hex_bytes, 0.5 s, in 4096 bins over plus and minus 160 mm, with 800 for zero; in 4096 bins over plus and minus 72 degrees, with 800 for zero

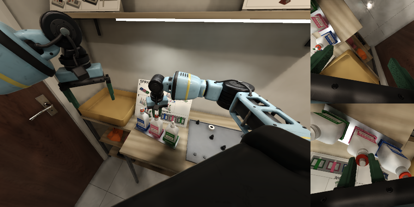R 9 450 428, 0 100 -1, -99 0 -16, 25. L -219 234 296, 0 100 0, -93 0 -37, 110. Base. Camera 638, 0 65 76, 100 0 0

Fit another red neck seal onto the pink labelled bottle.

8047FC830800800800D49800800800800800800000800800800
